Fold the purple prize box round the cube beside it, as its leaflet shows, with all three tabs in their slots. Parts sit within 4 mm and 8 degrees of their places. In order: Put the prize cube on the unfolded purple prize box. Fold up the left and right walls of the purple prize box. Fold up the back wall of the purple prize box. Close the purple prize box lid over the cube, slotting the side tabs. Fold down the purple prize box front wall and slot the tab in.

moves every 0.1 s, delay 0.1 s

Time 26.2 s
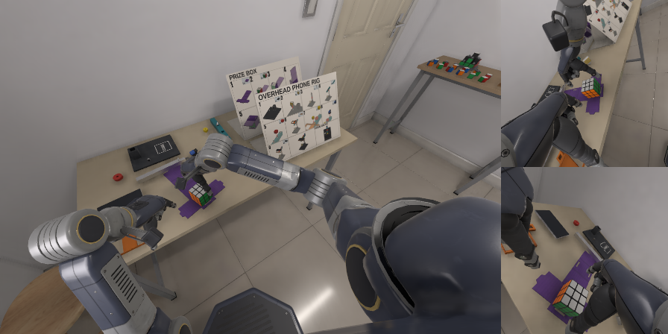C550 R453632341500600500418500557072t515488623i516606624m506544578r490540570l478539562e548607321 L439625303500600500485500401072t515512623i515394624m506456574r490460566l478461560e456635240

Rr500500498
Rr500500498
Rr500500498
R504500503501497500500t500512502i499486502r500500498 L500501502t500493502i500507502
R511500511503490501500t500516501i499482498 L499504508t500488502i500511502
R517500516504485502500t500514498i500485495 L498507514t500489501i500512501
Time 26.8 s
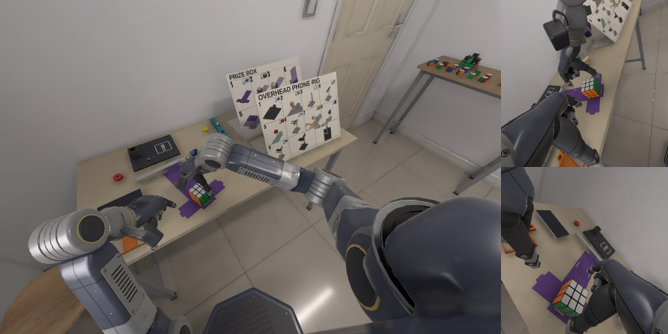C550 R453632342500600500417500555067t515491624i515602625m506544575r490540567l479539560e549607321 L439625303500600500485500401069t515511623i515396624m506456574r490460566l478461560e456635240

R519500517505483502500t500510493i501487485 L497509516t500490499i500511495
R517501517505483502500t500511486i501489486 L497509515t500492494i500510490
R515501515505483502500t501510485i501490490 L496510515t500490488i501512483
R512501514505483502500t501511489i501491496 L496512515t501489484i501511487
R510502513505484502500t501511495i501490499e511495500 L496512516t501490487i501510493
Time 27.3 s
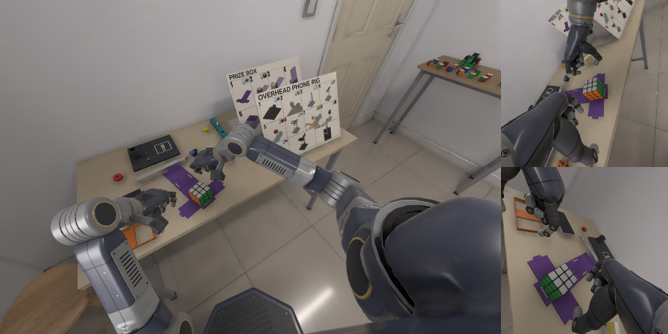C550 R462632351495600508404493527032t516514611i516576609m506544575r490540566l479539559e560607319 L437630312500600500485500401039t516492619i516419615m506456574r490460566l478461560e456635242

R508504513505483502500t501510498i501489500 L494513517t501487493i501510498
R505508514505483502500t501509499i500495500 L493513518i501512500
R500512516504483502500t501506500i501496500 L492515519t501489499i501505500
R497517517505483502500t500505500 L491516520i501505500
R496521515505483502500t499496500i500497499 L492518518
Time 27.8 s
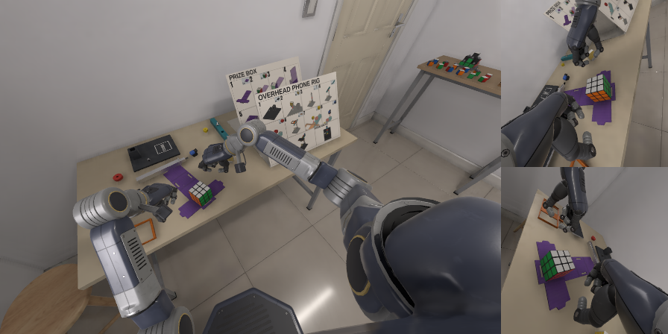C550 R465636360487598514401488495011t517528606i518564608m506544574r490540566l479539559e562606320 L434638322500600500485500401014t517475606i518435608m506456574r490460566l478461560e456634244

R497523511505483502500t500498500i500499500 L495520514t500501500i500502499
R498525506504487502500t501499500i500499500 L498523509t500499498i501507497m500500498r500500498l501500498
R498528500503494501500t501504499i501497499m500500499r500500499l500500499 L501526505t500498500i500501500m500500501r500500499l501500500
R498526497501498500500t500504500i500499500m501500500r500501500l500501500 L503525502t500496499i500504499m500500499l500500499
R499519497t500502499i500498499m500500499r500500499 L502519500t500499501i499497501m500500501r500500501l500500501
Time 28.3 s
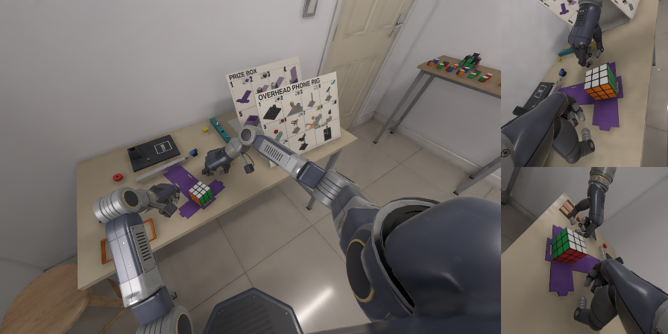C550 R463650365480597517406486470009t518529606i518562608m506544574r490540566l479539559e556608319 L432650329500600500484500401006t518470605i519440606m506456573r490460565l479461559e455634243

R499510498t500501501i499501501m500500501r500500501l500500501e499501500 L500510499
R500504499r500499500 L500504499i500498501
Rt500500501r500500501
Rr500500499
Rt500499502 Li499499501
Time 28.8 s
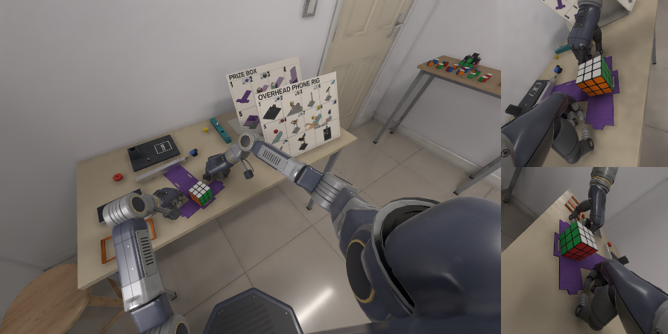C550 R463655365480597517406486469006t517532605i518562608m506544575r490540566l479539560e555609319 L432655330500600500485500401006t518468606i518438607m506456574r490460566l479461560e454635241

R499501498 L501500500
R497501496 L502500502t500500501
R495502495 L503500504
R495502494t501499501 L504500504i499499501
R495502493 L505501504
R495502493 L504501504
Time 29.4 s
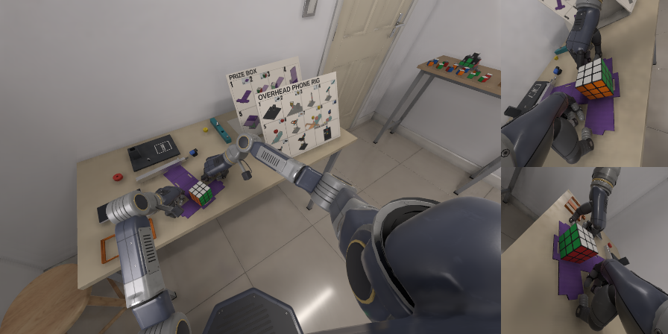C550 R461655364480597517406486470006t516532606i518562608m506544575r490540566l479539560e554610319 L433655331500600500485500401006t517469607i518438608m506456574r490460566l479461560e455635242

R495502493t502499501 L504501504i500499501
Lt502498499
R496502494t504501500 L503501502
R497500494 L502498502t503496498i500500499
R497496494t505503499 L503494502e505497506
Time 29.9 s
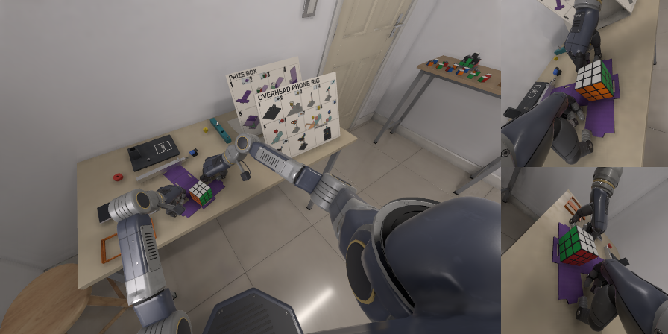C550 R460654363481597517406486470009t515529608i518562608m506544575r490540566l479539560e554610319 L434655332500600500485500401009t515471608i518437608m506456574r490460566l479461560e455635243

R497492495t505504498 L503490502t504495497
R497488494500500502500t505505497 L504486502502500500500
R497484493499499505500t505506496 L505483502505500499500t504493496
R496483491497498509500t504507496 L506482503510500498500
R494484490495497513500t504508495 L507484505514500497500t504492495
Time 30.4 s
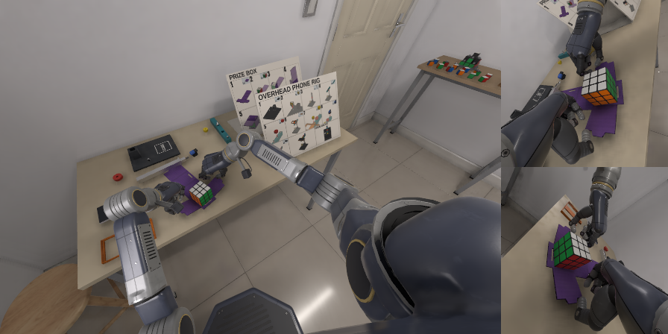C550 R460649362476596516407482469010t517528608i518562608m506544575r490540566l479539560e555610318 L435649333500600505485505401009t516471607i518437607m506456574r490460566l479461560e456634244

R494487489495496516500 L508486505517500497500t504492496
R494490489495495517500t504507497 L508489506518500497500t504493496
R494493490495495517500t504505499 L507492505518500497500
R494495491495496517500 L506493504519500497500t502499500
R495495491495496517500t502500501e494510490 L506493504519500497500t501501502
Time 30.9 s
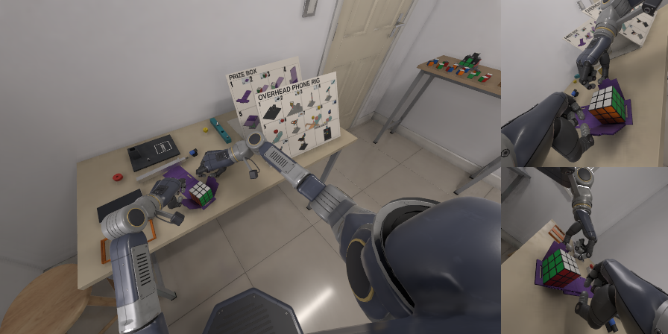C550 R456642358448585505419453465002t520536603i518562608m506544575r490540566l479539560e555616313 L438642337505593535485536408001t520463602i518437608m506456574r490460566l479461560e453637232

R496494492495496518500t498497502e494508492 L506494504519500497500t498504504
R496495492495496517500t497496503 L507495504518500497500t497505504
R496497492495497516500t497496502 L506497504517500497500
R496498493497498513500 L505498504514500497500
hold
